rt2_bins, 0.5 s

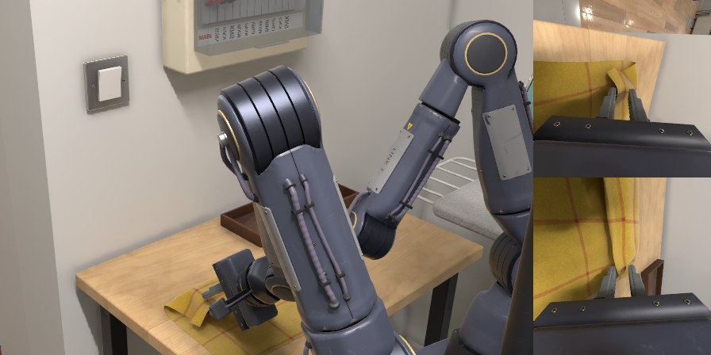R 424 -27 50, 76 0 -65, 65 0 76, 20. L 425 132 50, 77 0 -64, 64 0 77, 20. Base. Camera -320 760 722, 65 -64 -42, -69 -72 4

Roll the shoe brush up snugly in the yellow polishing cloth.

0 110 128 132 128 128 128 209 111 129 133 128 128 128 209 128 128 128
